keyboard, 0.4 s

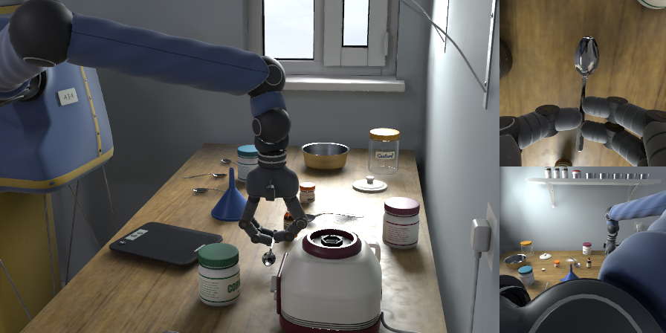R 38 569 1256, 0 100 5, -99 -1 15, 0, tips 0 -13 159, 15 9 161, -15 9 161. Base. Camera 618, -1 30 95, 100 2 0

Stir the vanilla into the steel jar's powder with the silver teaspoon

> f30 w3 k2 j1
